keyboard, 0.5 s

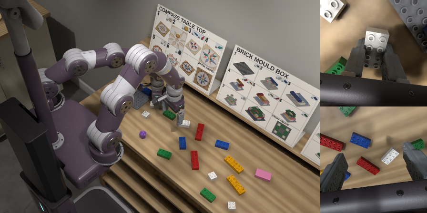R 83 1256 1063, 0 100 0, -59 0 81, 94. L 12 1424 1284, 0 100 0, 3 0 100, 30. Base. Camera 1448, 2 75 66, 100 -2 0

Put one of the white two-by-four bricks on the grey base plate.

L> a28 r37 w23 q13 x30
